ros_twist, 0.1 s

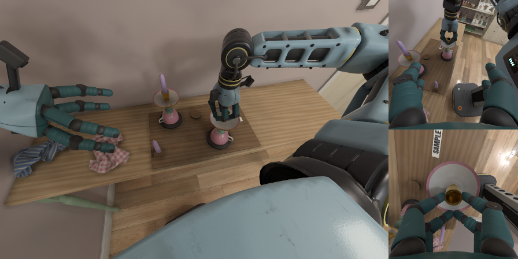R 358 -265 186, 0 0 -100, -100 1 0, 24, tips 18 -19 130, 19 21 131, -19 7 127, -19 -7 127. L 356 39 348, -10 -82 -56, -99 3 13, 112, tips 19 66 131, 19 -66 131, -19 -66 131, -19 66 131. Camera 116 -33 568, 50 -26 -83, -46 -89 0

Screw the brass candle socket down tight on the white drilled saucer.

right_twist: {linear: {x: 0.039, y: -0.028, z: -0.001}, angular: {x: -0.04, y: 0.00, z: -2.19}}
right_gripper: {position: 0.009}
right_thumb: {thumb_x: 0.000, thumb_y: 0.000, thumb_z: 0.000}
right_index: {index_x: 0.000, index_y: 0.000, index_z: 0.000}
right_middle: {middle_x: 0.000, middle_y: 0.000, middle_z: 0.000}
right_ring: {ring_x: 0.000, ring_y: 0.000, ring_z: 0.000}
left_twist: {linear: {x: 0.000, y: 0.000, z: 0.000}, angular: {x: 0.00, y: 0.00, z: 0.00}}
left_gripper: {position: 0.112}
left_thumb: {thumb_x: 0.000, thumb_y: 0.000, thumb_z: 0.000}
left_index: {index_x: 0.000, index_y: 0.000, index_z: 0.000}
left_middle: {middle_x: 0.000, middle_y: 0.000, middle_z: 0.000}
left_ring: {ring_x: 0.000, ring_y: 0.000, ring_z: 0.000}
